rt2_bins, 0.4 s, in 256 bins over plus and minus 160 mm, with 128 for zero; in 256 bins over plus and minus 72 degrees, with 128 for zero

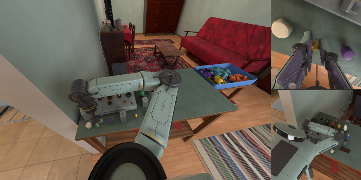R 506 148 37, 0 0 -100, 38 -93 0, 12. Base. Camera 236 -15 528, 69 -13 -71, -18 -98 0

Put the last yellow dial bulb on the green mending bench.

0 128 128 124 128 128 128 200 128 128 128
